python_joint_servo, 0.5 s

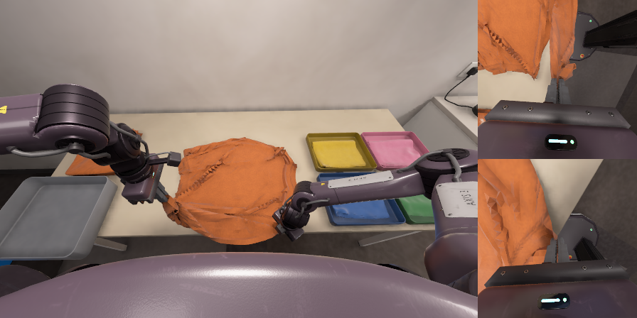R joints 70 42 -125 110 -47 -30 27, 288 -187 47, 0 0 -100, -82 -57 0, 2. L joints 130 63 -125 140 -74 17 77, 310 199 348, -7 -7 -99, -100 -5 8, 3. Torso joints 889. Base. Head 0 55. Camera 126 -16 792, 57 1 -82, 0 -100 -1
right.servo_j([1.219, 0.738, -2.176, 1.924, -0.829, -0.518, 0.469])
right.gripper.move(0.002)
left.servo_j([2.270, 1.094, -2.182, 2.445, -1.296, 0.303, 1.344])
left.gripper.move(0.003)
torso.move(0.889)
base.move(0.000, 0.000, 0.000)
head.move(0.000, 0.961)

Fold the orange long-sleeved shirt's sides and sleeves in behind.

right.servo_j([1.229, 0.882, -2.124, 2.023, -0.886, -0.536, 0.411])
right.gripper.move(0.005)
left.servo_j([2.256, 1.126, -2.187, 2.416, -1.300, 0.331, 1.400])
left.gripper.move(0.000)
torso.move(0.890)
